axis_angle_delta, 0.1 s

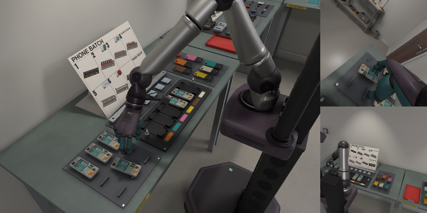R 368 405 73, 0 0 -100, -14 99 0, 55, tips 15 12 124, 24 82 125, 6 82 125, -10 41 65, -22 39 59. Camera 5 819 737, 39 -64 -67, -85 -52 0

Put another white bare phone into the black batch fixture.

position: -0.2 4.0 -0.8; rotation: 0.18 -0.34 0.92 1.1; gripper: 5.6; thumb: 0.0 0.0 0.0; index: 0.0 0.0 0.0; middle: 0.0 0.0 0.0; ring: 0.0 0.0 0.0; little: 0.0 0.0 0.0
